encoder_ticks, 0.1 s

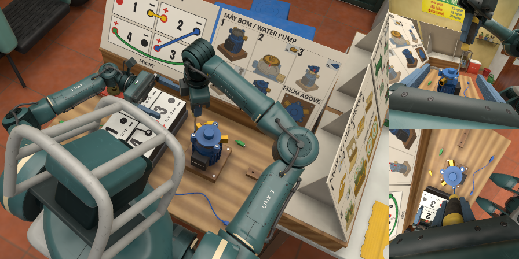R joints 106 10 -84 84 -76 100 -51, 438 16 324, 1 -1 -100, -80 -60 0, 29. L joints 38 50 -42 92 -32 63 -85, 465 130 244, 0 -100 -1, -100 0 1, 110. Torso joints 353. Base. Camera -98 -231 1163, 48 22 -85, 47 -88 3
3258,2163,1087,3005,1188,3187,1471,29,2483,2622,1568,3097,1680,2763,1083,110,353,0,0,2048

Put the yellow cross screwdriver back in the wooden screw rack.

3252,2182,1099,3011,1189,3202,1362,0,2483,2622,1567,3097,1679,2763,1083,110,353,0,0,2048
